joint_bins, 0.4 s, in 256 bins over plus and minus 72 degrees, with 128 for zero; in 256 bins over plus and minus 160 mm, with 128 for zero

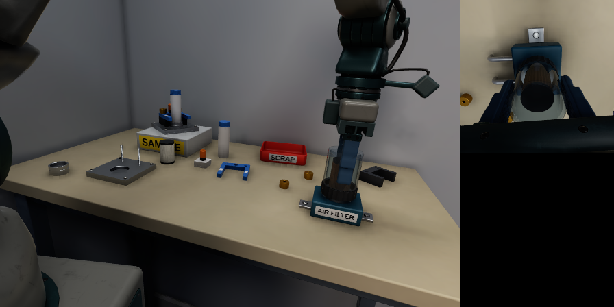R joints 78 31 33 102 -20 53 -114, 364 -403 942, 0 0 -100, -98 21 0, 55. Torso joints 487. Camera -85 -248 1109, 94 8 -32, 10 -99 4

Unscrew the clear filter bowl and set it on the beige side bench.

140 133 145 128 117 131 61 105 128
